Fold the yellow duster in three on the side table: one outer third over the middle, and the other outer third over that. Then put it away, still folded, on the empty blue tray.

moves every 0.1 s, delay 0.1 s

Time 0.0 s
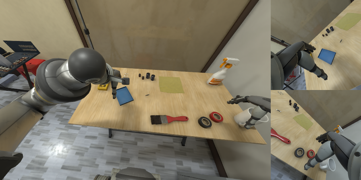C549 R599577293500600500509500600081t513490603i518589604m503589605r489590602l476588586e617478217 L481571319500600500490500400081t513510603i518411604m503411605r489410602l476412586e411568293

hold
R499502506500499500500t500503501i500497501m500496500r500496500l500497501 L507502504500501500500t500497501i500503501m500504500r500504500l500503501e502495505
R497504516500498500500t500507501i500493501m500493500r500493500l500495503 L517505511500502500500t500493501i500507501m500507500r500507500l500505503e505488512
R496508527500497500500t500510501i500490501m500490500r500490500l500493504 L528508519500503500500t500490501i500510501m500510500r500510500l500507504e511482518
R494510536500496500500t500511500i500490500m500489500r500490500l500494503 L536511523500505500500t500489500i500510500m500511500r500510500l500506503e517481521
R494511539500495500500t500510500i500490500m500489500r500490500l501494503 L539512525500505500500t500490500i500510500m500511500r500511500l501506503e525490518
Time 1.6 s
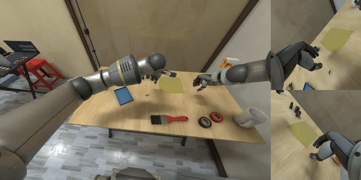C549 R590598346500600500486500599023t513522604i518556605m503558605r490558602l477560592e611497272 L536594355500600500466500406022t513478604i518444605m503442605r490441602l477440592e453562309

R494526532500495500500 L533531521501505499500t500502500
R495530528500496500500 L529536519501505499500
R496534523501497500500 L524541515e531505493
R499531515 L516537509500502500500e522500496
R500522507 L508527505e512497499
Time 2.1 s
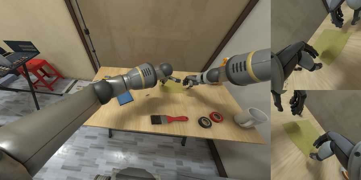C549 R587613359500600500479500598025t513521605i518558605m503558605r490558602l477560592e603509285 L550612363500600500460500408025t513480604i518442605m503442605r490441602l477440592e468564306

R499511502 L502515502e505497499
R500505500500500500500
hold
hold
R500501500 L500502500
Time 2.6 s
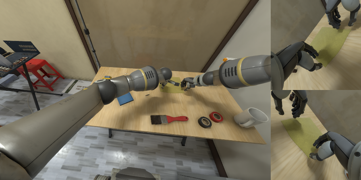C549 R587618360500600500479500598025t513521605i518558605m503558605r490558602l477560592e603516287 L551617364500600500459500409025t513480604i518442605m503442605r490441602l477440592e472563306

R501507500500499500500 L501508499500499500500e502499500
R503515501500498500500 L502515499e505498500
R503519501 L502519500500499500500e507501497
R501518501 L502518500
R501514500 L500514499
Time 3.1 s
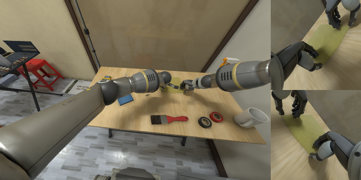C549 R588625361500600500478500597025t513521605i518558605m503558605r490558602l477560592e603523288 L552625364500600500461500408025t513480604i518442605m503442605r490441602l477440592e475564305

R500510500 L500510499
R501507499i500501500 L500506500
L500505500500499500500
Rm500501500 Li500499500
Ri500501500
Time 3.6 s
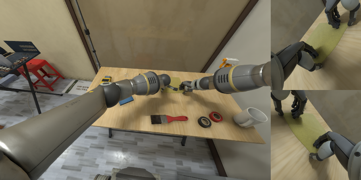C549 R588626362500600501478499597024t513521604i518557605m503558605r490558602l477560592e603525289 L552627364501600501461501408025t512480604i517442605m503442605r490441602l477440592e476565305

Rt500502500i500499500m500499500r500498500l500498500 L500505501t500499500i500502500m500501500r500502500l500502500
R500507500t500505500i500496500m500496500r500495500l500495500 Lt500496500i500504500m500504500r500505500l500505500
Rr500495500l500495500 L501506501i500504500m500504500r500505500l500505500
R499507500i500496500m500496500r500495500l500495500 L501506501i500505500m500504500r500505500l500505500
R498507500t501506499i500496500m500496500r500495500l500494500 L501506501t502495500i500505500m500504500r500505500l500506500
Ri500496500m500496500r500495500l500494500 L502506501t502494500i500505500m500504500r500505500l500506500
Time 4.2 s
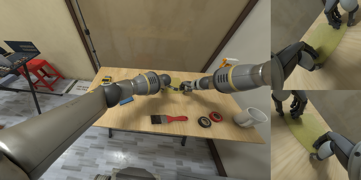C549 R588626362500600500478500598019t511522605i518553605m503553605r490551602l476553592e603524289 L553627364501600501461501408020t510480605i517448605m503447605r490448602l476447592e477565305

R498507501t502507499i500496500m500496500r500494500l501494500 L502506501i500505500m500504500r500505500l500506500
R498507501t502507500i500496501m500496501r500494500l501494500 L502506501t503492500i500505500m500504500r500505500l501506500
R498507500i500496501m500496501r500494500l500494500 L502506501i500505500m500504500r500505500l501506500
Rt502507500i500495500m500496500r500494500l500494500 Lt504490499i500505500m500504500r500505500l500506500
Rt502507500i500494500m500495500r500494500l500494500 Lt504488499i500505499m500504500r500506500l500506500
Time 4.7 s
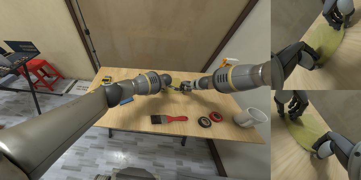C549 R587626362500600501478499598007t511527605i517545606m503546605r489542603l476543592e603525289 L554626364500600500461500408013t508479605i517455606m503454605r490456602l477457592e478564304

Rt501507500i500494499m500495500 Li500506499m500505500r500506500
Rt501508500i500495499m500495500 Lt504489499m500505500
Rt501509500i500496499m500495500 Lt504489499i500504499m500505500
Rt501511499 L500507502t504489499m500504500
Rt502511497i500496499m500498499 Lt504488499m500503500
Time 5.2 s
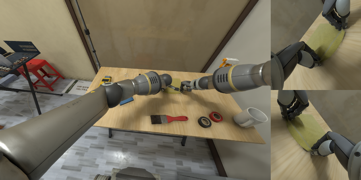C549 R587626362500600501478499597000t511529607i518542605m503541606r489538603l477539592e603525289 L554626364500600500461500408000t509473606i517461604m503460606r489462602l477461592e478564304

Rt502518495i499492497m500495498 Lt504487499
Rt503523493i499490496m501494497 Lt504486498i500499500
Rt503524492i498489495m501493497 Lt504484496i500503499m500503498
Ri498490496 Lt504478494i499506498m501505498
Lt505475492i499507497m501506497
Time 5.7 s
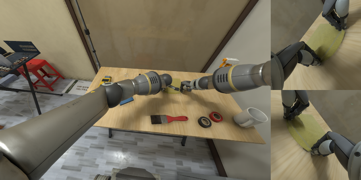C549 R587626362500600501478499597000t511530606i516541605m503540606r489538603l477539592e603525289 L554626364500600500461501408000t510470606i517462604m503460606r490462602l477461592e478564304

L499507502500500500500
hold
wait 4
R500503491 L498502493
R499499482 L497497484
R498496472 L497494474
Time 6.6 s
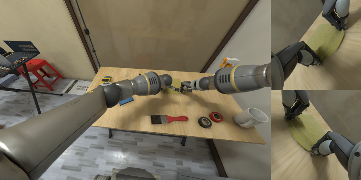C549 R586625357500600501478499597000t512531606i517541605m503540606r489538603l477539592e607523285 L553625360500600500461500408000t510469606i517462604m504460606r490462602l477461592e474565304

R497493466 L496492467e478503503
R496494463 L495494464
R496497463 L495497464
R496500463 L496500463
R496500465 L496501465
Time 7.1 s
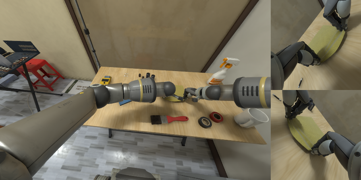C549 R584622340500600501478499597000t512531606i517541605m503540606r489538603l477539592e619524271 L551622343501600501461501408000t510469606i517462604m504460606r490462602l477461592e465568305

R497501471 L497501471e492505498
R498501480 L497502479
R499502490 L499502490
L500502497
L500501500
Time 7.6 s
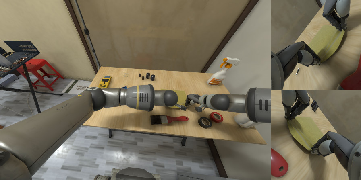C549 R583622329500600501478499597000t512531606i517541605m503540606r489538603l477539592e625526260 L550622331500600501461501408000t510469606i517462604m504460606r490462602l477461592e461571304

hold
R500501499
hold
L500502500
hold
L500502500
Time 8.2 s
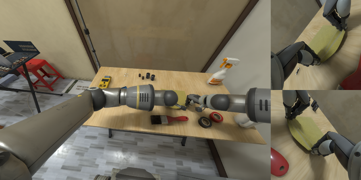C549 R583622329500600501478499597000t512531606i517541605m503540606r489538603l477539592e625526260 L550622331500600501461501408000t510469606i517462604m504460606r490462602l477461592e461571304

hold
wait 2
R500495502496500500500 L500494502497500500500
R500489505492499501500 L500488505493500501500
R499488509489499501500 L500487511489500501500
R501491512486500501500 L501490513486500501500
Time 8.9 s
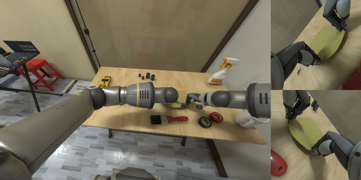C549 R583620329499600495477505597000t512531606i517541605m503540606r489538603l477539592e623520264 L550619333500600496461496408000t510469606i517462604m504460606r490462602l477461592e462569305

R504494517490502499500e472475532 L500495513488500501500
R504497514493502499500e502512501 L500500511491500501500
R504503504491500502500e512523492 L502502508492500501500
R502502505491499502500e504515499 L501501509493500501500
R500505508491499501500 L498505511492500501500
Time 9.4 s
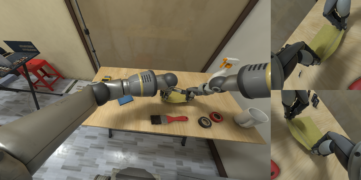C549 R584617336498597475478524594000t512532606i517542605m503540606r489538603l477539592e614515275 L551617338498596474462475411000t510469606i517461604m504460606r490462602l477461592e466565306

R501510511488500501500 L500510513488501501500e516492500
R502514511486500502500 L501514513487500501500t504478493e520489500
R500515509490500502500 L500515511491500501500e517491499
R500512505495500501500 L499512507495500501500e511494500
R501505502498500500500 Le505496500
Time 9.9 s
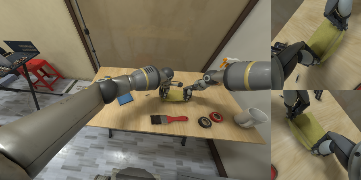C549 R584622340496590457476541588000t512532606i517542605m503540606r489538603l477539592e611524281 L551622343497590457462459417000t510468606i517461604m503460606r490462602l477461592e474562306

L500502500
L499501500
R500501500
hold
Rt502521493i500490496m501495497r500501500l500501500 Lt504480493i500507497m500505497r500499500l500499500
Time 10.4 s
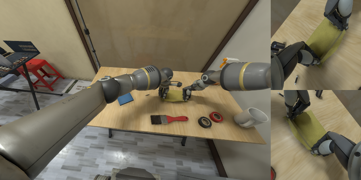C549 R584623341496589455476543587000t512532606i517542605m503540606r489538603l477539592e610525282 L551624344496589455462457418000t510468606i517461604m503460607r490462602l477461592e475561306

Rt502510497i501499499m500503499r499506500l499506501 Lt503490497i501498500m500497499r500494500l498493501
Rt501495498i500511501m500513499r499514500l498514501 Lt503505499i501486502m500488500r499486501l498482501
Rt500488499i499512500m500515500r499518500l500519500 Lt502512499i500482502m501486500r499479501l500481500
Rt500485498i499515499m500511499r500513500l501516499 Lt501515498i500482499m500489499r500486500
Rt500490499i500510499m500508499r501508500l501507499 Lt500510499i500490499m500492499r501492499
